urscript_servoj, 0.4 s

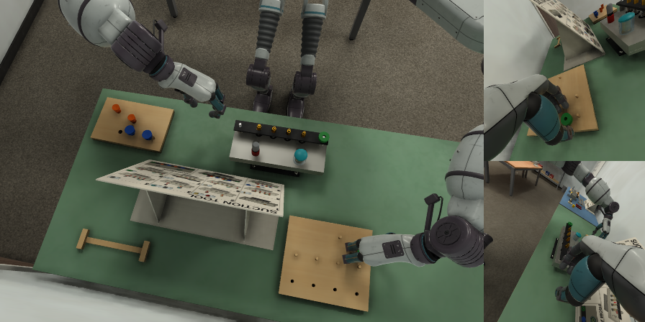R joints 140 66 -94 119 117 -62 -31, 610 -183 956, 0 0 -100, 17 99 0, 40, tips 22 28 153, 34 89 154, 9 88 155. L joints -43 135 69 65 136 -60 -64, 904 307 848, -1 0 -100, -34 94 0, 41, tips 21 -27 153, 33 -89 155, 9 -89 154. Torso joints 277. Base. Camera 1053 37 1772, -35 -10 -93, -19 98 -3
servoj([2.4497, 1.1490, -1.6459, 2.0788, 2.0471, -1.0817, -0.5367]) # right
rq_move(169) # right
set_thumb([0.022, 0.028, 0.153]) # right
set_index([0.034, 0.089, 0.154]) # right
set_middle([0.009, 0.088, 0.155]) # right
servoj([-0.7568, 2.3606, 1.1958, 1.1375, 2.3723, -1.0547, -1.1112]) # left
rq_move(166) # left
set_thumb([0.021, -0.027, 0.153]) # left
set_index([0.033, -0.089, 0.155]) # left
set_middle([0.009, -0.089, 0.154]) # left
set_torso([0.277])
set_base([0.000, 0.000, 0.0000])

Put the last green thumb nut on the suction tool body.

set_index([0.033, 0.089, 0.154]) # right
servoj([-0.7687, 2.3611, 1.1957, 1.1366, 2.3723, -1.0454, -1.1186]) # left
set_thumb([0.022, -0.028, 0.153]) # left
set_index([0.033, -0.088, 0.155]) # left
set_middle([0.009, -0.088, 0.154]) # left
set_base([0.000, 0.000, 0.0001])
